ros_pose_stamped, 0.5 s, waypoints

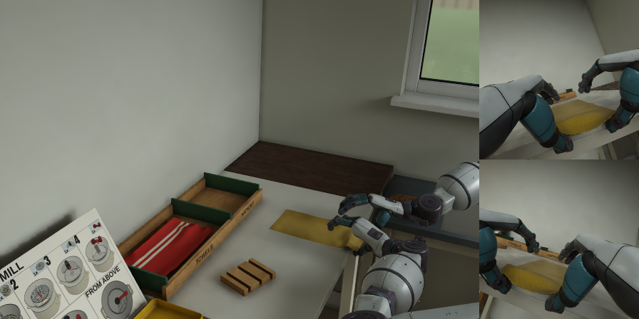R 738 -215 866, 63 42 -65, 71 4 71, 95, tips 21 0 153, 30 115 155, 5 116 154. L 731 -111 866, 67 -36 -65, -71 -3 -71, 95, tips 21 0 153, 30 -115 155, 6 -116 154. Base. Camera 339 1370 1803, 43 -81 -41, -88 -48 1
right_pose: {position: {x: 0.7383, y: -0.2148, z: 0.8664}, orientation: {x: 0.568, y: 0.710, z: 0.397, w: 0.125}}
right_gripper: {position: 0.0947}
right_thumb: {thumb_x: 0.0213, thumb_y: 0.0003, thumb_z: 0.1532}
right_index: {index_x: 0.0302, index_y: 0.1150, index_z: 0.1548}
right_middle: {middle_x: 0.0053, middle_y: 0.1158, middle_z: 0.1544}
left_pose: {position: {x: 0.7312, y: -0.1110, z: 0.8656}, orientation: {x: -0.604, y: 0.680, z: -0.390, w: 0.145}}
left_gripper: {position: 0.0948}
left_thumb: {thumb_x: 0.0213, thumb_y: -0.0003, thumb_z: 0.1534}
left_index: {index_x: 0.0299, index_y: -0.1154, index_z: 0.1548}
left_middle: {middle_x: 0.0058, middle_y: -0.1156, middle_z: 0.1543}
base: {forward: 0.0000, left: 0.0000, turn_left: 0.000}

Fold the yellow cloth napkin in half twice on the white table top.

right_pose: {position: {x: 0.7353, y: -0.2146, z: 0.8941}, orientation: {x: 0.568, y: 0.709, z: 0.398, w: 0.126}}
right_gripper: {position: 0.0944}
right_thumb: {thumb_x: 0.0215, thumb_y: 0.0008, thumb_z: 0.1532}
right_index: {index_x: 0.0302, index_y: 0.1152, index_z: 0.1548}
right_middle: {middle_x: 0.0054, middle_y: 0.1151, middle_z: 0.1543}
left_pose: {position: {x: 0.7288, y: -0.1110, z: 0.8928}, orientation: {x: -0.604, y: 0.679, z: -0.391, w: 0.145}}
left_thumb: {thumb_x: 0.0214, thumb_y: -0.0003, thumb_z: 0.1534}
left_index: {index_x: 0.0298, index_y: -0.1156, index_z: 0.1548}
left_middle: {middle_x: 0.0058, middle_y: -0.1158, middle_z: 0.1543}
base: {forward: -0.0002, left: 0.0000, turn_left: 0.000}
